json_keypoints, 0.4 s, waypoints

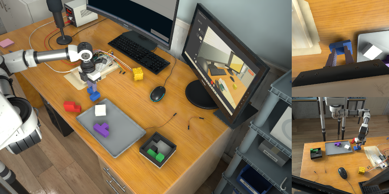R 644 183 813, 0 1 -100, 5 -100 -1, 24. Base. Camera 183 -597 1661, 51 46 -73, 68 -73 2
{"arm": {"points": [643.4, 182.3, 932.6, 642.4, 204.8, 812.7, 644.7, 161.1, 812.5]}, "base": [0.0, 0.0, 0.000]}

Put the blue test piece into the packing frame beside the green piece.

{"arm": {"points": [642.2, 164.3, 983.3, 641.8, 180.7, 863.4, 643.1, 149.0, 863.2]}, "base": [-0.3, 0.0, 0.000]}
